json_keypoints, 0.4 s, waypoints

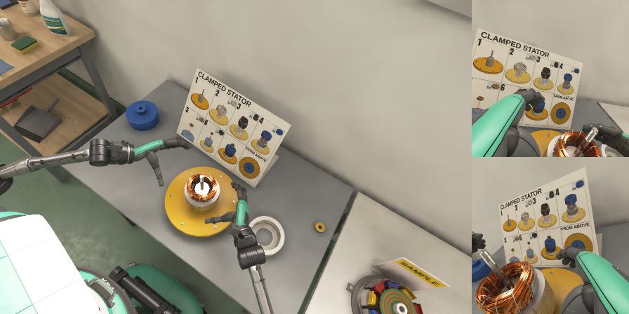R 480 -73 126, 3 87 -50, 100 0 5, 96, tips 15 -29 113, 21 122 114, 4 122 115, -13 123 111, -29 119 91. L 473 88 211, 11 -85 -52, -99 -8 -7, 96, tips 15 29 113, 21 -122 113, 4 -123 114, -13 -124 111, -29 -119 90. Base. Camera 202 -225 932, 48 21 -85, 54 -84 10
{"right": {"points": [476.3, -177.0, 186.2, 421.6, -73.0, 123.3, 537.5, -73.3, 129.1], "thumb": [15.1, -29.1, 113.1], "index": [21.0, 122.1, 113.6], "middle": [3.9, 122.3, 114.9], "ring": [-12.5, 123.4, 110.8], "little": [-29.0, 119.0, 90.5]}, "left": {"points": [460.3, 190.3, 273.0, 415.5, 83.8, 206.6, 530.8, 93.0, 215.2], "thumb": [15.0, 29.1, 112.7], "index": [21.0, -122.2, 113.4], "middle": [4.1, -122.7, 114.5], "ring": [-12.7, -123.5, 111.1], "little": [-28.8, -119.3, 90.0]}, "base": [0.0, 0.0, 0.000]}

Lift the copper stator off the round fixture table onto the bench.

{"right": {"points": [476.3, -177.0, 186.2, 421.6, -73.0, 123.3, 537.4, -73.3, 129.0], "thumb": [15.2, -29.3, 113.0], "index": [20.9, 122.7, 114.0], "middle": [3.9, 122.4, 114.9], "ring": [-12.6, 123.6, 111.3], "little": [-29.2, 119.6, 90.3]}, "left": {"points": [480.9, 175.7, 194.0, 426.3, 72.2, 130.3, 542.1, 71.8, 137.3], "thumb": [15.1, 29.4, 112.6], "index": [21.0, -121.8, 113.3], "middle": [4.2, -123.3, 114.4], "ring": [-12.7, -123.5, 111.2], "little": [-28.5, -119.7, 90.2]}, "base": [0.0, 0.2, 0.000]}
